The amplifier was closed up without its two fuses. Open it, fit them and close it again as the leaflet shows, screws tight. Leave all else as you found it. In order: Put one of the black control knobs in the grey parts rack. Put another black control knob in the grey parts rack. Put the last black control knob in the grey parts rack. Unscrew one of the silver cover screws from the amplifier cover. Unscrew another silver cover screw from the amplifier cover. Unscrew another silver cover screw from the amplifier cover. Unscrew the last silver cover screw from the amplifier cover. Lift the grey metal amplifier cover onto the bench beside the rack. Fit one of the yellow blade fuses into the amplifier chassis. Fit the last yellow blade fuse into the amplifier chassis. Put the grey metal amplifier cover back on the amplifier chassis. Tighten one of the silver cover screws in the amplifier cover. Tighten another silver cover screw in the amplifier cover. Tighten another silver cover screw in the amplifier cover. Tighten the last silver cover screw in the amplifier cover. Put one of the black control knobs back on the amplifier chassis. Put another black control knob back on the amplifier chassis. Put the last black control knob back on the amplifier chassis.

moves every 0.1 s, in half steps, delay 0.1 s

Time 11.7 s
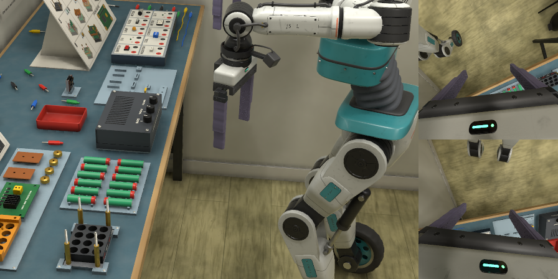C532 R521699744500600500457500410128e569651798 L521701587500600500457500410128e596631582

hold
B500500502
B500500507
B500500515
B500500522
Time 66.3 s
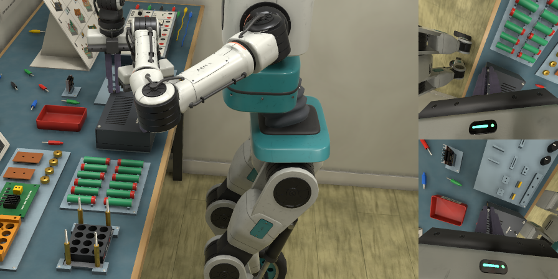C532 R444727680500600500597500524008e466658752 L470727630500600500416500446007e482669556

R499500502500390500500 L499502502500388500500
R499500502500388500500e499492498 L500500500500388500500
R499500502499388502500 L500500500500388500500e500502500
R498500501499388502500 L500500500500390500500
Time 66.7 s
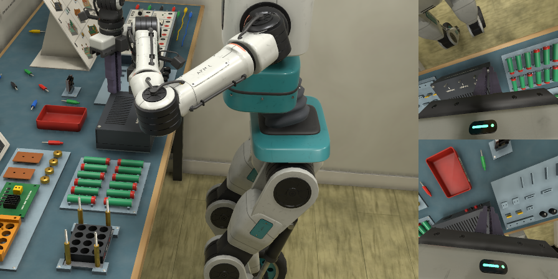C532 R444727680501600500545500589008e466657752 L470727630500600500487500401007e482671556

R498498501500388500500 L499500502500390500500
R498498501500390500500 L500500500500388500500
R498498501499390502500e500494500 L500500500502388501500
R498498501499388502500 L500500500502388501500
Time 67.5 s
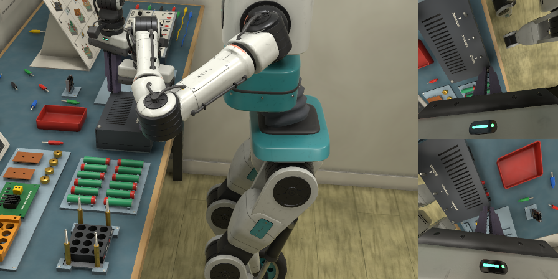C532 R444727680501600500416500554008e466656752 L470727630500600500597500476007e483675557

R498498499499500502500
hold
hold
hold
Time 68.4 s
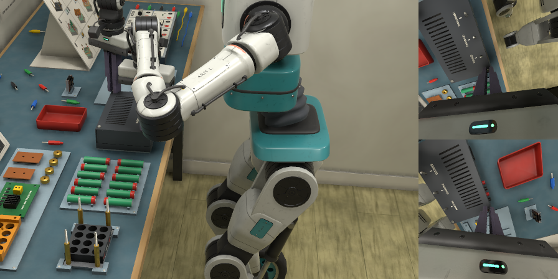C532 R444727680500600500416500554008e466656752 L470727630500600500597500476007e483675557

R498498499500496500509 L500502500500496500509
R498498499500502500500 L500502500500502500500
R500500500500516500500 L500502500500516500500
R502502501500556500500e499496498 L500502500500556500500
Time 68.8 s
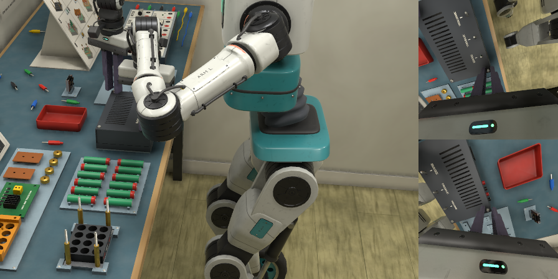C532 R443727680500600500416500554022e466656751 L470727630500600500597500477016e483675557

R502500501500594500500 L498500499500594500500
R500498500500608500500 L498498499500608500500e497482497
R500500500500612500500 L500500500500610500500
R500502500500612500500 L500500500500612500500
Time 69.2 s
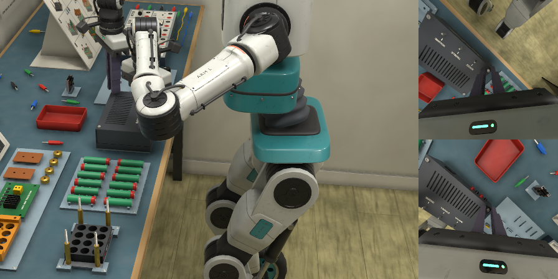C532 R443727680500600500462500592017e466656752 L470727630500600500566500425016e483673557

R500502500500612500500 L500500500500612500500
R500500500500612500500e500500500 L500500500500612500500
R502500501500612500500 L500500500500612500500
R500500500500612500500 L500500500500612500500
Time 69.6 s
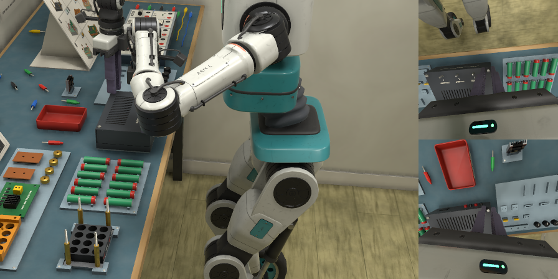C532 R443727680500600500536500593017e466657752 L470727630500600500497500400016e482671556

R500500500500612500500e500500500 L500500500498612499500
R500500500501612498500 L500500500500612500500
R500500500501612498500 L500500500500612500500
R501500498500612500500 L501500498500612500500e499486498
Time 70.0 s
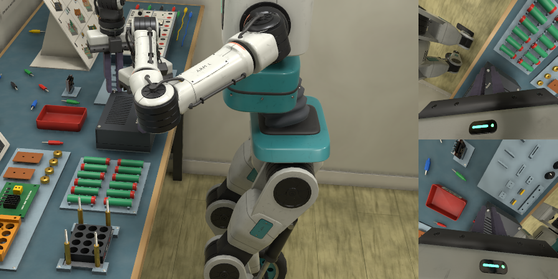C532 R443727680500600500597500523017e466657752 L470727630500600500416501446016e482670556

R500500500500612500500 L500500500500612500500
R500500500500612500500e500500500 L500500500499612502500
R500500500500612500500 L500500500500612500500
R500500500500612500500 L500500500500612500500
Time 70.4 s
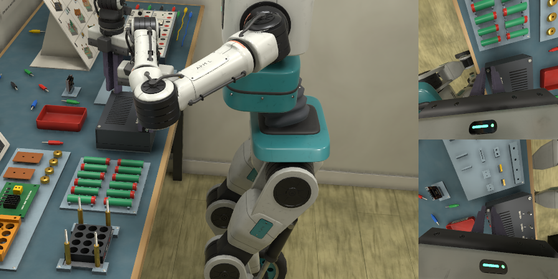C532 R443727680500600500581500441017e466658752 L470728630500600500404500529016e481667556

R500500500500612500500e500502500 L500500500502612501500
R500500500501612498500 L500500500502612501500
R500500500501612498500 L500500500500612500500e499488498
R500500500500612500500 L500500500500612500500
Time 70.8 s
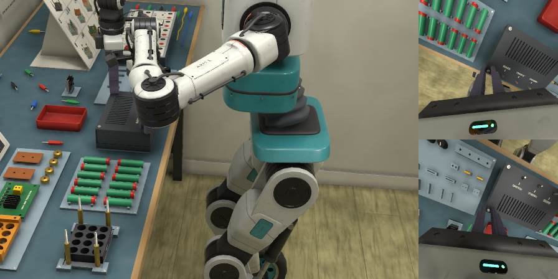C532 R443727680500600500508500400017e466659752 L470727630500600500460500592016e482666556

R500500500499610502500 L499500502500612500500
R500500500500610500500e501506502 L500500500500612500500
R500500500500612500500 L500498500500612500500
R500500500500612500500 L500500500500612500500
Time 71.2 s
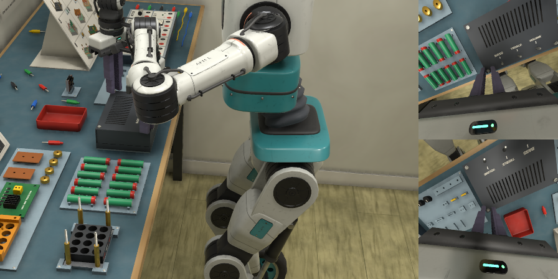C532 R443727680500600500430500429017e467661751 L470728630500600500544500590016e481664556

R500500500500604500500e500502500 L500500500502604501500
R500500500500564500500 L500500500502564501500
R500500500500522500500
hold
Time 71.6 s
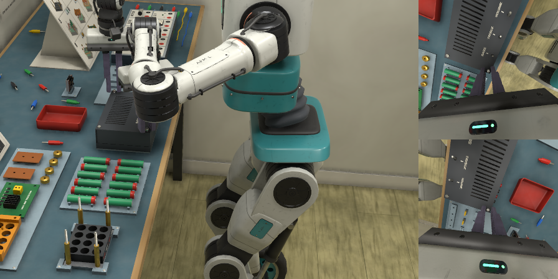C532 R443727680500600500400500492017e467661751 L470727630500600500592500540016e481663555

R500500500
R500500500500498500484 L500500500498500499484
R501500498500496500500 L500500500498498499500
R500502500499494502500 L499500502500494500500
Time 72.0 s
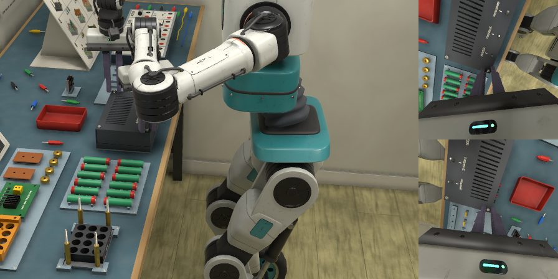C532 R443727680500600500400500493017e467662751 L470727630500600500592500539016e481663556

R500502500499494502500 L500500500502492501500
R500502500500486500500 L500500500500486500500
R500502500501448498500 L500500500500448500500e499498502
R500502500500408500500 L500500500500408500500
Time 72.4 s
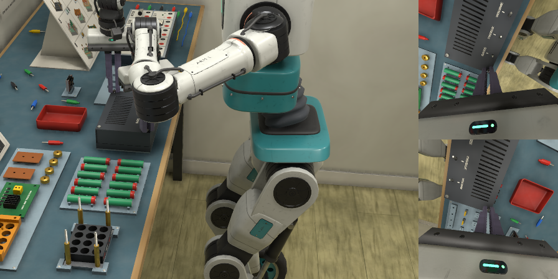C532 R443727680500600500401500488008e467662751 L470727630500600500590500544008e481663556

R500502500500392500500 L500500500500392500500
R500502500500390500500 L500500500500390500500
R500502500500390500500e499490502 L499500502500390500500
R500502500500388500500 L499500502500388500500
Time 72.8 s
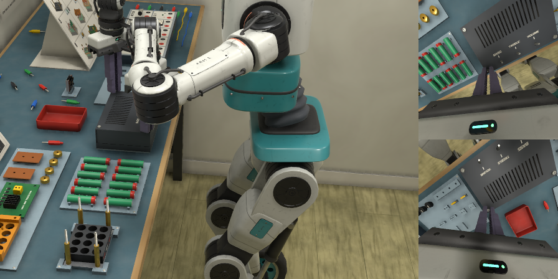C532 R443727680500600500439500421008e467661752 L470727630500600500532500595008e481664556

R500502500500388500500 L499500502500388500500e501504498
R500502500500388500500 L499500502500390500500
R500502500500388500500 L499500502500388500500
R500502500500388500500 L499500502500388500500
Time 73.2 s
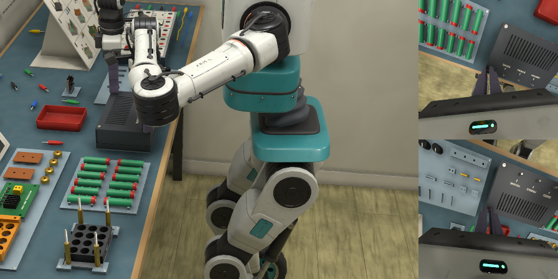C532 R443727680500600500520500402008e467659752 L470727630500600500449500586008e481666556

R500502500500390500500e499490498 L499500502500388500500e500502500
R500500500500390500500 L499500502500390500500
R500500500500388500500 L499500502500390500500
R500500500500388500500 L499500502500388500500
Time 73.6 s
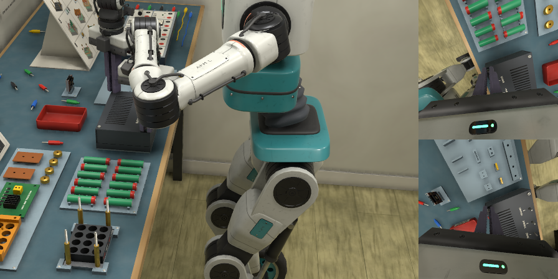C532 R443727680500600500581500442008e466658752 L470727630500600500404500528008e481667556

R500500500500388500500 L499500502500388500500
R500500500500388500500e499490498 L499500502500388500500
R500500500499388502500 L499500502502388501500
R500500500499388502500 L499500502502388501500
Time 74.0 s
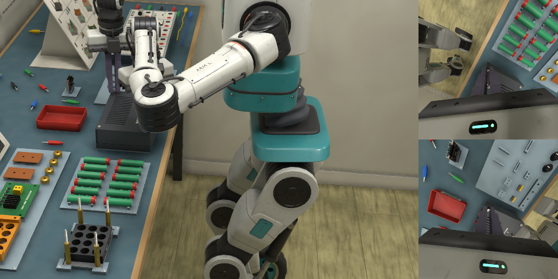C532 R443727680501600500594499534008e466657751 L470727630500600500422500437008e482669557

R500500500500390500500 L498498501500388500500e500504500
R498500499500390500500 L498500501500390500500
R499500502500388500500e499494498 L499500502500390500500
R500500500500388500500 L499500502500388500500
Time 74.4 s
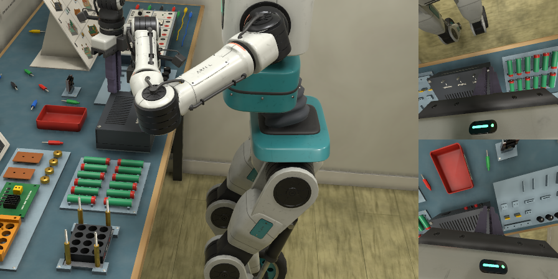C532 R444727680500600500546500589008e466657751 L470727630500600500487500401008e482671557

R500500500500388500500 L498500499500388500500
R500500500500388500500e500494500 L498500499499388502500
R500500500500390500500 L500500500499388502500
R498500501500398500500 L499500502500396500500
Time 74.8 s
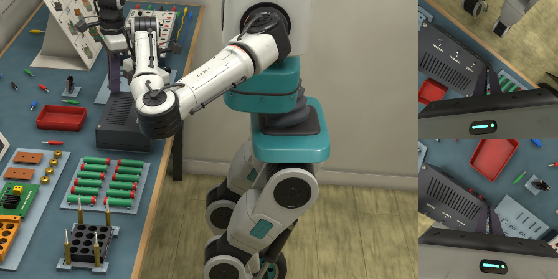C532 R444727680500600500462500592008e466656751 L470727630500600500566500425008e482674557

R499502502500436500500 L500500500500436500500
R500500500500478500500
hold
hold
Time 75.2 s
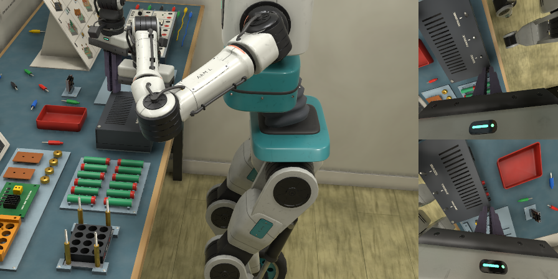C532 R443727680500600500416500554008e466656752 L470727630500600500597500476008e483675558

R500500500500500500514 L500500500500500500514
R500500500500500500510 L500500500500500500510
hold
hold
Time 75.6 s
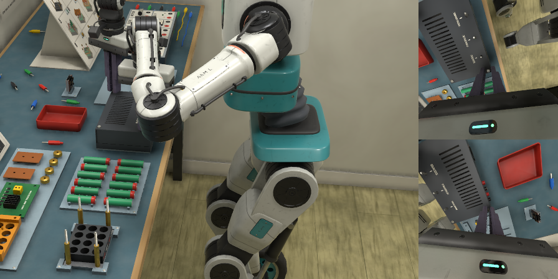C532 R443727680500600500416500554009e466656751 L470727630500600500597500476022e483675558

hold
hold
R500498500 L500498500
R500486500 L500486500
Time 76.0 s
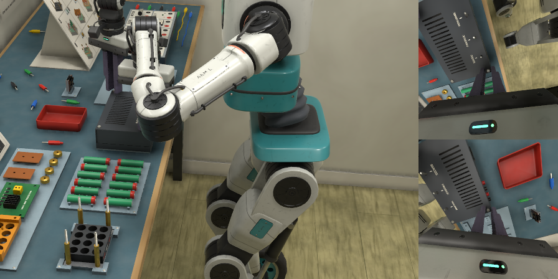C532 R443727680500600500416500554018e466656751 L470727630500600500597500476018e483675558

R502474501500508500500 L498476499500506500500
R509480504500548500500e503486511 L490482497500544500500
R519492507498590499500e505492514 L483492493500586500500e498480491
R523498508500608500500e504498516 L477496492500602500500
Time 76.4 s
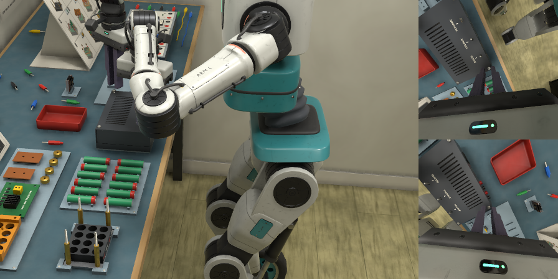C532 R445723681500600500433500574018e466654752 L469723629500600500589500454018e482674558

R525498509500612500500e503498513 L479498492500604500500
R525498507501614498500 L479498492500604500500
R523498506501614498500 L479498494500606500500
R524500504500612500500 L479500494500606500500
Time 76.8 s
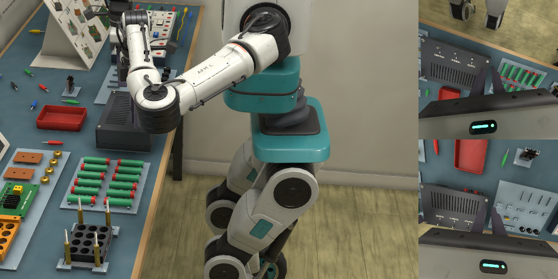C532 R450723682500600500512500599018e467653755 L464723628500600500528500404018e482670556

R522498504500612500500e504496507 L478498496500606500500
R522498502500612500500 L478498496500604500500
R522500502500612500500 L480500499500604500500
R522500502501612498500 L480500499499606502500
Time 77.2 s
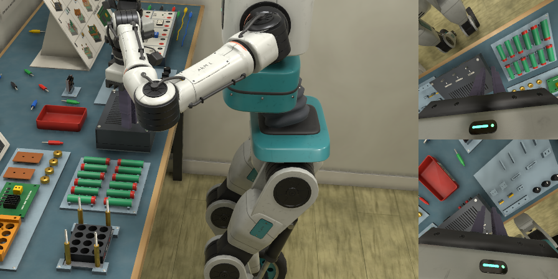C532 R455722683499600500583501555018e468653757 L459723627501600500450501413018e482668556

R523500500501612498500e501496504 L477500500499606502500
R525500498500612500500 L479500501500604500500
R521500497500612500500 L479500501500604500500e492486506
R522502495501614498500 L479500503499606502500
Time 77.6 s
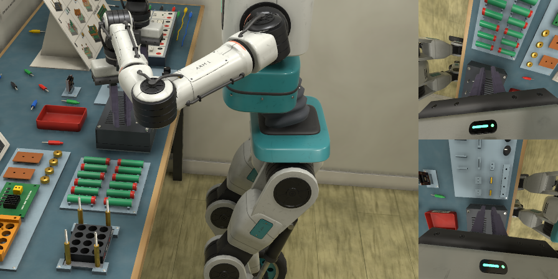C532 R461722683499600500596501473018e468653758 L454723627501600500403501476018e480667557

R522502493501614498500 L478500505499606502500
R522502493500612500500 L481502503500606500500
R522502493500612500500 L481502503502604501500
R523502492500612500500e497502495 L480502507502604501500
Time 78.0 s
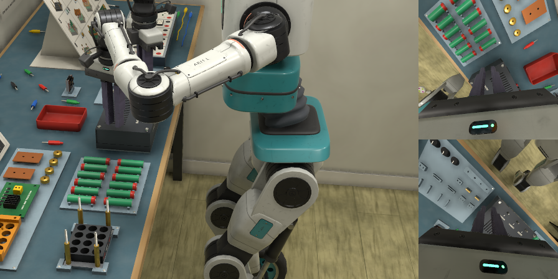C532 R465723682500600500541500409018e468655757 L450723628501600500416501554018e479665559

R523502490500612500500e496496493 L480500507499606502500
R523504490498612499500 L480502507499606502500
R521504489498612499500 L480504507500604500500e491492510
R521502489500612500500 L479502511500604500500e491490510
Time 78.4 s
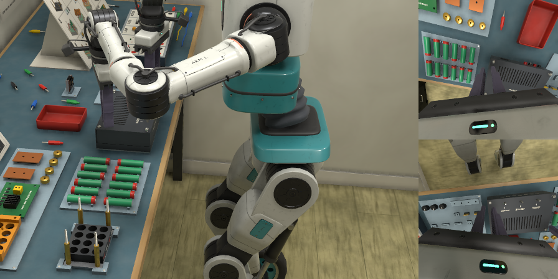C532 R470723680499600500457500410018e467655755 L445723629500600500481500598018e477665561

R521504489501604498500 L480502511502606501500e490492514
R512504493500564500500 L480504511500606500500
R503500497500522500500 L480502511500598500500
L488502507502560501500
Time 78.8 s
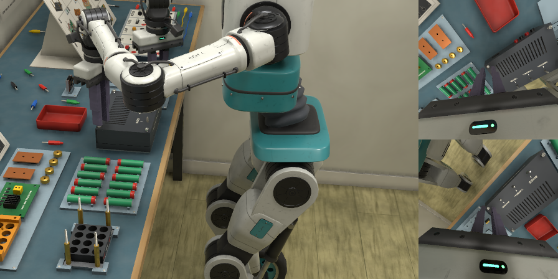C532 R474724678500600501413500450018e466656752 L441724632501600499558500582018e474663564

R500500500498500499500
L500500500499502502500
hold
L500502500500500500500
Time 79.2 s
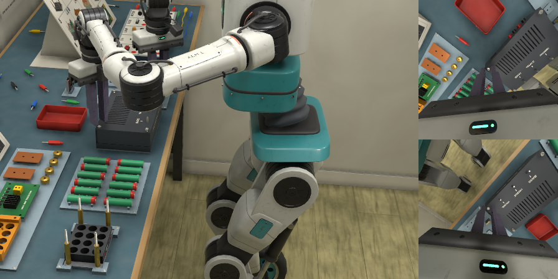C532 R474724678500600500413500450018e467656753 L440724632500600500571500570018e474663565

R500510500500504500500 L500510500500506500500
R500522500500506500500 L500520500500510500500
R500522500500504500500 L502522501500508500500
R500518500 L500518500
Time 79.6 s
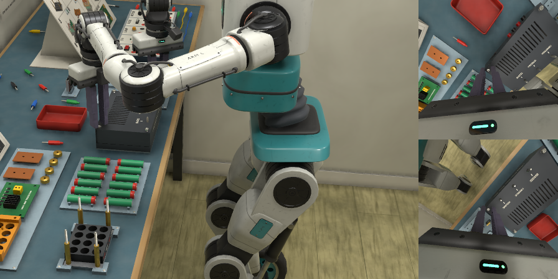C532 R474726678500600500412500453018e467657753 L440726632500600500574500567018e474664566

R500510500 L500510500
L500504500
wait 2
R500500500500498500482 L500500500500496500482
R500498500500494500500 L500498500500494500500
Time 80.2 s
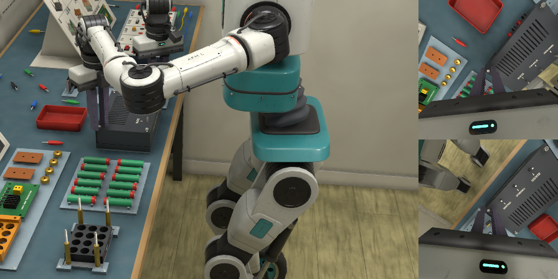C532 R474728678500600500412500453018e467659753 L440728632500600500575500566018e474665565

R500498500500494500500 L500496500500494500500
R500498500500486500500 L500496500500486500500
R500498500500448500500 L500498500500448500500
R500498500500408500500 L500498500500408500500
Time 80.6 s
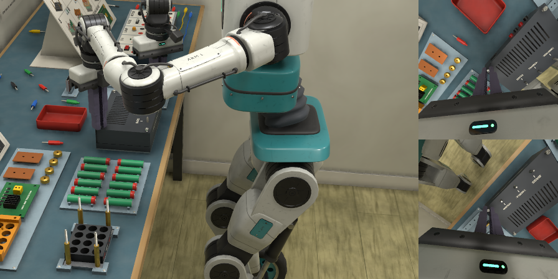C532 R474728678500600500415500447008e467659753 L440728632500600500570500571007e474665565

R500498500500392500500 L500498500500392500500e500502500
R499496502500390500500 L500498500500388500500
R499496502500388500500e499484496 L500498500500388500500
R500496500502388501500 L498498499500388500500
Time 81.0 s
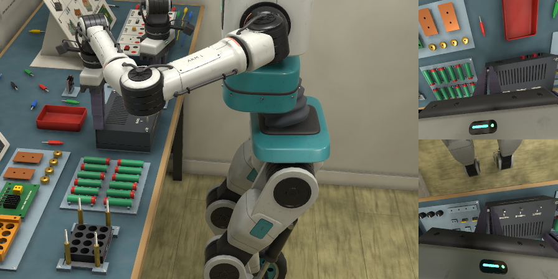C532 R474728678500600500476500403008e467658753 L440728632500600500500500600007e474666566

R500496500502388501500 L498498499500388500500
R499496502500388500500 L500498500500388500500
R500496500500388500500 L500498500498390501500e499502504
R500496500500390500500 L500498500498390499500
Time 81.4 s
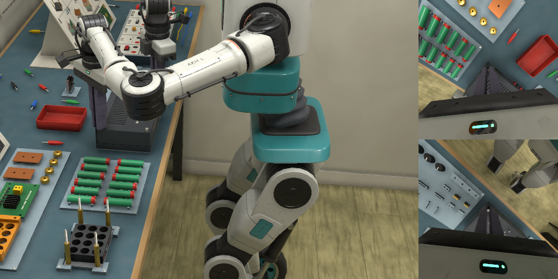C532 R474728678500600500558500418008e467656752 L440728632500600501424500565007e474669566

R500496500500390500500 L498498499500388500500
R500496500500388500500e499490502 L498498499500388500500
R500496500499388502500 L500498500500388500500
R500496500499388502500 L500498500500388500500
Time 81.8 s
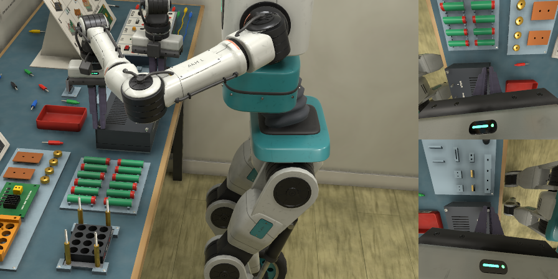C532 R474728678501600500598500480008e466655752 L440728632500600500400500496007e475670566

R500496500500388500500 L500498500500388500500
R500496500500388500500e498488499 L500498500500388500500
R500496500500388500500 L500498500500390500500e499506502
R500496500500390500500 L500498500500390500500
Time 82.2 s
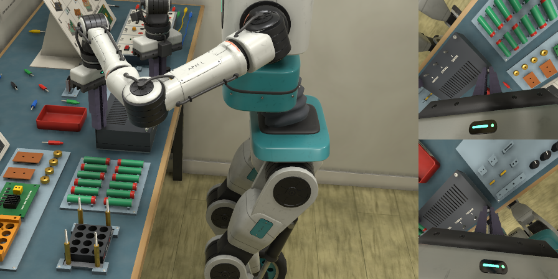C532 R474728678500600500572500569008e466653752 L440728632500600500447500415007e475673567

R500496500500390500500 L500498500500388500500
R500496500500388500500 L500498500500388500500
R500496500500388500500 L500498500500388500500e499492498
R500496500498388499500 L500498500500388500500
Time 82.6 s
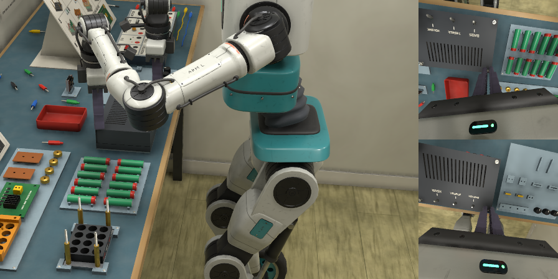C532 R474728678500600501495499600008e466653752 L440728632500600500529500404007e475676568

R500496500498388499500e501490502 L500498500500388500500e500500500
R500496500500388500500 L500498500500390500500
R500496500500388500500 L500498500500390500500
R500496500500398500500 L500498500500396500500
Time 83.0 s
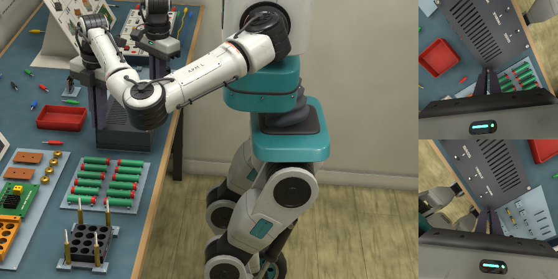C532 R474728678500600500421500561008e466651752 L440728632500600500591500459007e475675568

R500496500500438500500 L500498500500436500500
R500496500500478500500 L500498500500478500500
hold
hold
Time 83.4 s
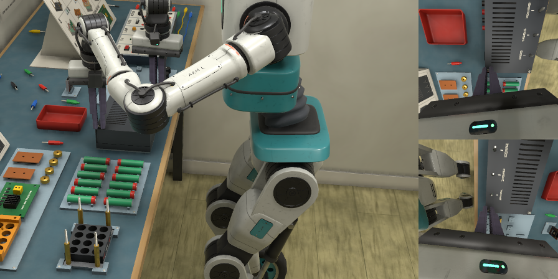C532 R474728678500600500401500516008e466652752 L440728632500600500600500508007e476678568

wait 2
R500494500
L500496500
R502492501
hold
R502494501
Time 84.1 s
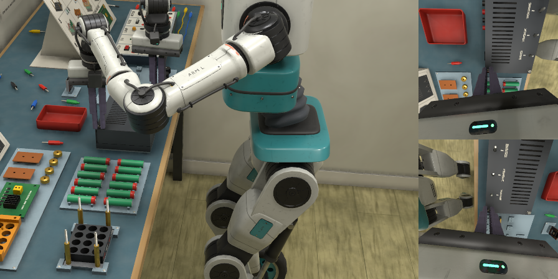C532 R474728678500600500401500516008e466652752 L440728632501600500600499508007e476678569

hold
R502496501500498500514 L500496500499498502515
R502496501500496500508 L500496500499496502509
R500494500500498500500 L500496500500498500500
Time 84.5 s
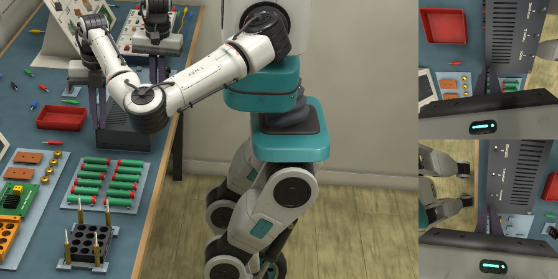C532 R474728678500600500401500515010e466651752 L440728632500600500600500509007e476678569

R499496502500506500500 L500496500500506500500
R501502502500534500500 L500496500500534500500
R502502501500576500500e500498500 L502500501500576500500e498484493
R500500500500604500500 L500502500500604500500
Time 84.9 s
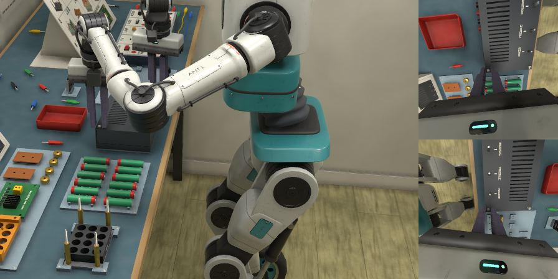C532 R474727678500600500406500533016e466651752 L440727632500600500600500490016e475677569

R500500500500612500500 L501500498500612500500
R500500500500612500500 L500500500500612500500
R500500500500612500500e500498500 L500500500500612500500
R500500500500612500500 L502500501500612500500
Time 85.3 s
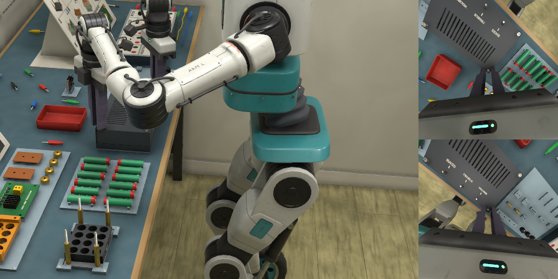C532 R474727678500600500463500593016e466652752 L440727632499600500558501419016e475674567

R500500500500612500500 L502500501500612500500e496482499
R500500500500612500500 L500500500498612499500
R500500500500612500500 L500500500498612499500
R500500500500612500500 L500500500500612500500
